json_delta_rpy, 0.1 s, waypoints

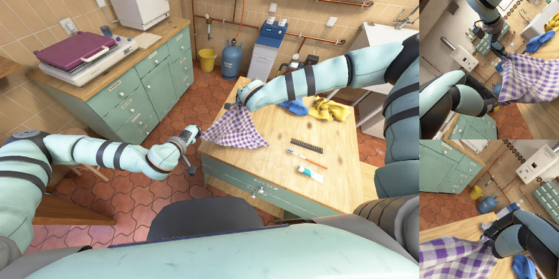R 529 -179 989, 17 -2 -99, 98 -14 17, 0, tips 9 41 101, 18 44 104, 2 47 106. L 390 5 984, 43 -26 -87, -75 44 -50, 0, tips 14 -42 102, 16 -46 105, 4 -37 101. Base. Head -6 54. Camera 97 -8 1424, 53 -6 -85, -10 -100 1

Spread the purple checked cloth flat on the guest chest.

{"right": {"position": {"x": -1.9, "y": 2.8, "z": 17.8}, "rotation": {"roll": -0.7, "pitch": -1.5, "yaw": -0.5}, "thumb": {"thumb_x": 6.1, "thumb_y": 15.7, "thumb_z": -7.7}, "index": {"index_x": -2.0, "index_y": -12.6, "index_z": -5.8}, "middle": {"middle_x": 2.1, "middle_y": -10.7, "middle_z": -6.0}}, "left": {"position": {"x": 7.4, "y": 7.1, "z": 18.0}, "rotation": {"roll": -0.1, "pitch": -0.2, "yaw": 0.1}, "thumb": {"thumb_x": 1.7, "thumb_y": -15.3, "thumb_z": -8.3}, "index": {"index_x": 0.4, "index_y": 17.3, "index_z": -8.2}, "middle": {"middle_x": 0.0, "middle_y": 1.4, "middle_z": -1.7}}, "base": {"forward": -0.1, "left": 0.0, "turn_left": 0.0}, "head": {"pan": 0.1, "tilt": -0.3}}
